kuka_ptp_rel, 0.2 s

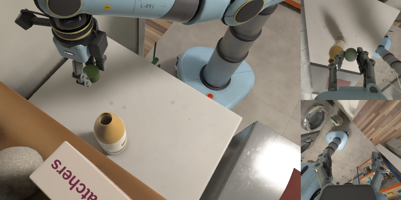R joints 14 146 131 -36 69 -157, 281 -330 402, 0 0 -100, 0 -100 0, 104. L joints 77 10 38 2 -113 141, 662 348 254, 0 1 -100, -50 -87 -1, 35. Torso joints 487. Camera 608 619 711, -12 -38 -92, -98 20 5

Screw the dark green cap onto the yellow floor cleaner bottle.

R: PTP_REL {A1 -0.04, A2 0.24, A3 0.02, A4 0.18, A5 -0.13, A6 -0.11}
L: PTP_REL {A1 -0.37, A2 4.46, A3 0.16, A4 1.64, A5 0.17, A6 -1.67}
L: GRIP(0.0)
